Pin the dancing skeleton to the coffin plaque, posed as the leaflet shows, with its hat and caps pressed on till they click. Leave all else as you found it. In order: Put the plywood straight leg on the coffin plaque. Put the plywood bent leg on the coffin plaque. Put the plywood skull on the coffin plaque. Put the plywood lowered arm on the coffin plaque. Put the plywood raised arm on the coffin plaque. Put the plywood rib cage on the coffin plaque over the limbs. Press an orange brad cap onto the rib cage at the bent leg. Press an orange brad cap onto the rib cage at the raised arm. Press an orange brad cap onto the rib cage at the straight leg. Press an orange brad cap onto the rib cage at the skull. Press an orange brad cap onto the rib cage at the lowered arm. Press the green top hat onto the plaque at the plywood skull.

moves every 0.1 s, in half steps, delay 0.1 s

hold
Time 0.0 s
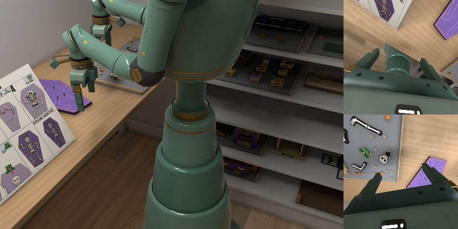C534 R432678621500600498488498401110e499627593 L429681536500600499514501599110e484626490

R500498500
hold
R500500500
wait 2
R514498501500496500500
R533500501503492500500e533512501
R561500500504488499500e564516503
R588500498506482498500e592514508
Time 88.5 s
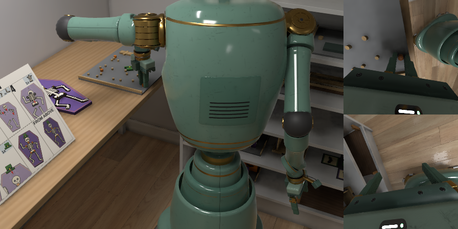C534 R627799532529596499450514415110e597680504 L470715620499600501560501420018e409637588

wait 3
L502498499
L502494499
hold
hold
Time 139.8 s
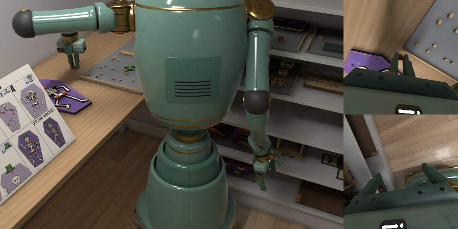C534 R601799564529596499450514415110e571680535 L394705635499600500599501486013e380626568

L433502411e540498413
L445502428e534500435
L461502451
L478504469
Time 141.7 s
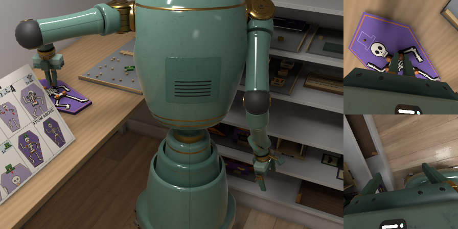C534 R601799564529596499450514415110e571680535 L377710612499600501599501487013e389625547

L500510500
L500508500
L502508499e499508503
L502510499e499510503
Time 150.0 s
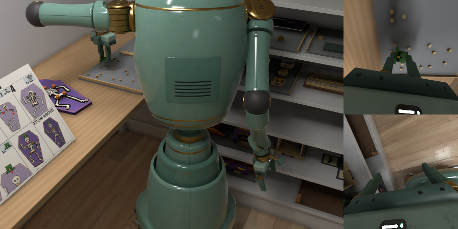C534 R601799564529596499450514415110e571680535 L423704658500600500582500443031e378630605

L421498487500428500500
L423500486500428500500
L427502484498428501500
L430502482498426501500
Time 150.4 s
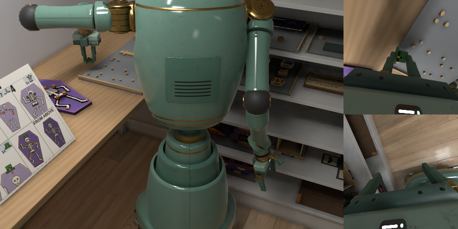C534 R601799564529596499450514415110e571680535 L407704656500600500600500494031e377629593

L434502480501428502500
L435500479501428502500e501500461
L436500477500428500500e502502462
L437500474500428500500e503502464
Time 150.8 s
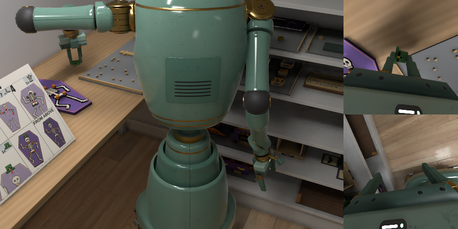C534 R601799564529596499450514415110e571680535 L392705652500600500589500547031e377628584

L439498470500428500500e505498468
L443500468500426500500e505498468
L445502469498428501500
L446500466498428501500
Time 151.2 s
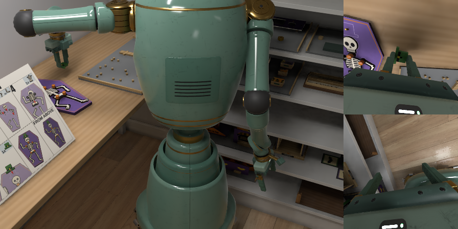C534 R601799564529596499450514415110e571680535 L380705646501600500552500586031e378628577

L449500460500428500500
L453498458501426502500
L456496459501428502500e509496467
L456498456500428500500e509496467
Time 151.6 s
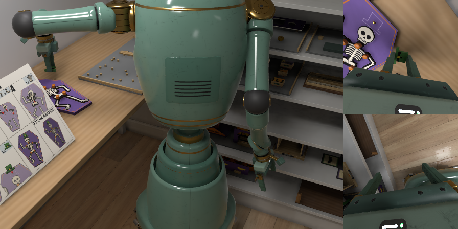C534 R601799564529596499450514415110e571680535 L369705639501600500500500600031e379626570

L457500453500428500500e510496469
L461500451500428500500e509492472
L466500453500430500500e510492473
L471498457500438500500e509490476
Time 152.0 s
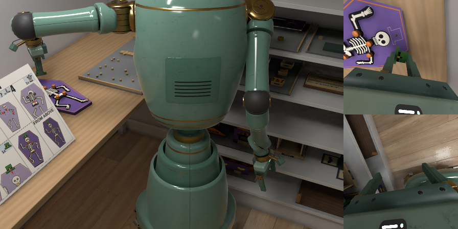C534 R601799564529596499450514415110e571680535 L359705629501600500449500586031e381625564

L476500463498450501500e508494482
L483504475498466501500
L490512483500478500500
L495518491
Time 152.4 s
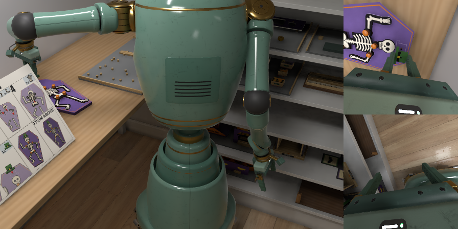C534 R601799564529596499450514415110e571680535 L354705622501600500421501561031e383623560

L498520497
L500516500
hold
hold
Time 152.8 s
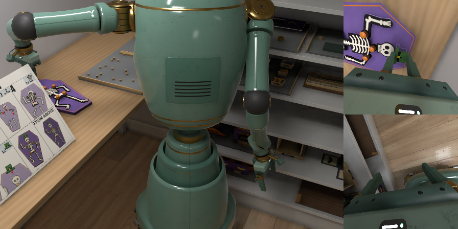C534 R601799564529596499450514415110e571680535 L353709620501600500418501558031e383624560

L502500499
hold
L500500500
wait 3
L500502500
L500506500498498501500
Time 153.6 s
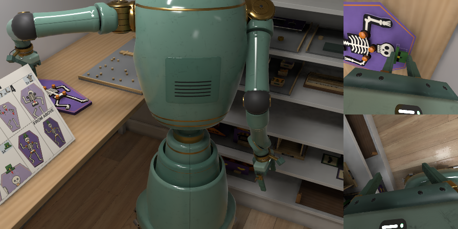C534 R601799564529596499450514415110e571680535 L353709620501600500418501558031e383624560

L500508500
L502508499
L500508500
L501508502
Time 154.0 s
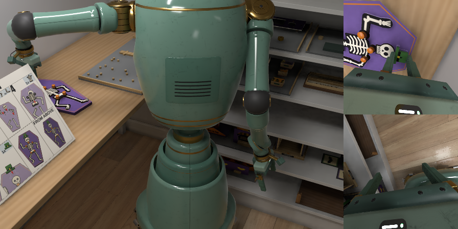C534 R601799564529596499450514415110e571680535 L353711620500600499418501557031e382624561

L499508503
L500510500
L500510500
L500510500
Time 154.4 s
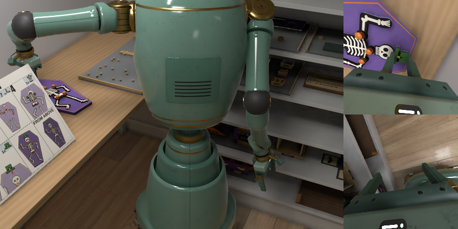C534 R601799564529596499450514415110e571680535 L353713620500600499418501557031e382624562

L500508500
hold
L500506500
L500500500
L498498501
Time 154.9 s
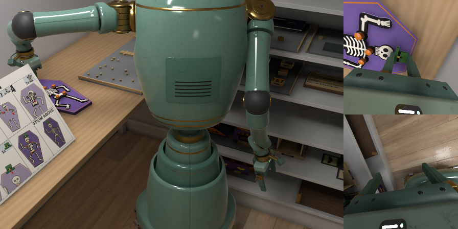C534 R601799564529596499450514415110e571680535 L353714620501600499418501557031e382624562

L499494503
L499492503
hold
L499496498500500500500
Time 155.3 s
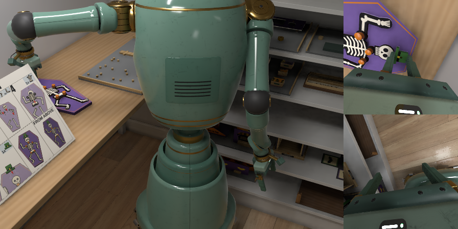C534 R601799564529596499450514415110e571680535 L353713621501600500418501557031e382624562

hold
hold
hold
L501500502
L503502501500500500514
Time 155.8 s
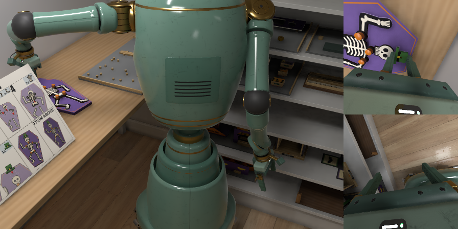C534 R601799564529596499450514415110e571680535 L353713620501600500418501557031e382624562

L502500499500500500508
hold
hold
L500498500
L500492500e501504495
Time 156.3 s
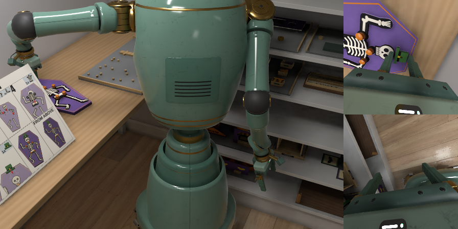C534 R601799564529596499450514415110e571680535 L353713620501600500418501557039e382624562

L502480499e505502488
L504462495e508494482
L509446495500500500531e510486478
L518436492e514482471
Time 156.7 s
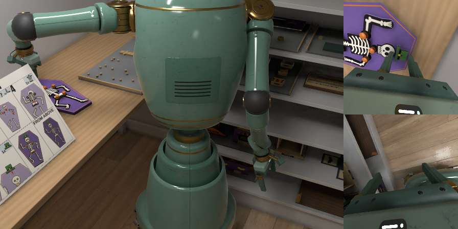C534 R601799564529596499450514415110e571680535 L353709620501600500418501557039e383624560

L528434489e515478471
L533436486e517476470
L532440484e518476471
L525456488e514484480
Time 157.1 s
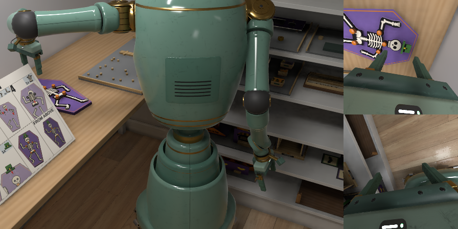C534 R601799564529596499450514415110e571680535 L359695618500600500418500557070e386619553

L516472491e509490488
L509486495
L503494498499500498500
L502500499
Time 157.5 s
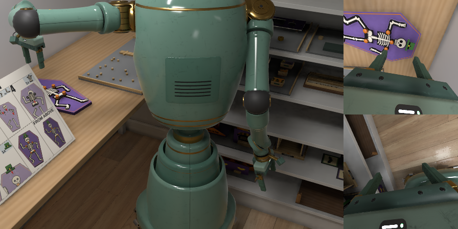C534 R601799564529596499450514415110e571680535 L362688616500600500418500557070e389617549

hold
hold
hold
hold
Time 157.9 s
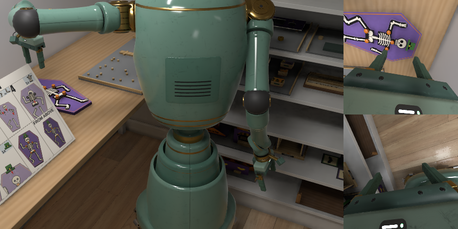C534 R601799564529596499450514415110e571680535 L362688616501600500418501557070e389616550

hold
hold
hold
hold
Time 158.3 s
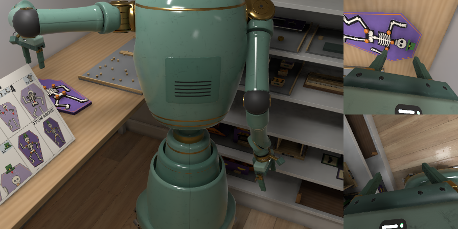C534 R601799564529596499450514415110e571680535 L362688616501600500418501557070e389616550

hold
hold
hold
hold
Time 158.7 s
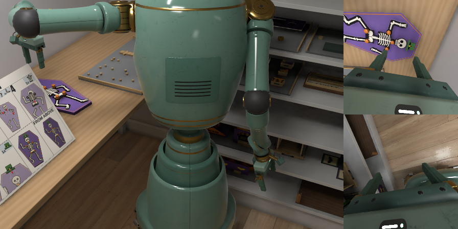C534 R601799564529596499450514415110e571680535 L362688616501600500418501557070e389616550

done
